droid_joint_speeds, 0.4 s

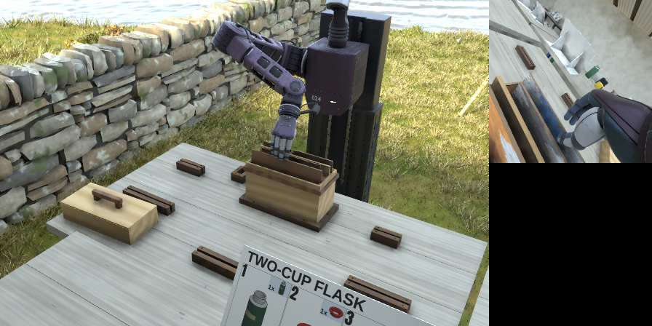R joints 118 20 -119 125 -130 64 -78, 467 27 200, 17 0 -98, 94 31 16, 22, tips 12 19 105, 18 53 105, 3 53 106, -10 54 102, -23 55 92. Torso joints 604. Base. Camera 1618 580 893, -75 -45 -49, -52 85 1

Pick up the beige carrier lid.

[0.27, 0.15, 0.04, -0.11, 0.43, -0.14, -0.24, 0.80, 0.002, 0.015, -0.003, 0.000, 0.000, 0.000, 0.000, 0.000, 0.000, 0.000, 0.000, 0.000, 0.000, 0.000, 0.000, 0.000, 0.000, 0.000, 0.000]
